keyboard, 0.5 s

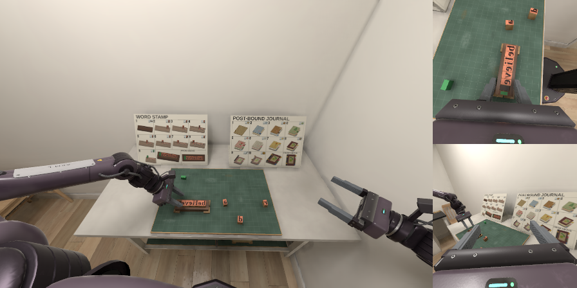R 348 397 239, -67 8 74, 75 5 66, 110. L -160 598 319, 52 85 3, 5 0 -100, 40. Base. Camera 1473, 0 66 76, 100 0 0

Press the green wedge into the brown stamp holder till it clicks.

L> a12 r10 w74 i1 q39 l2
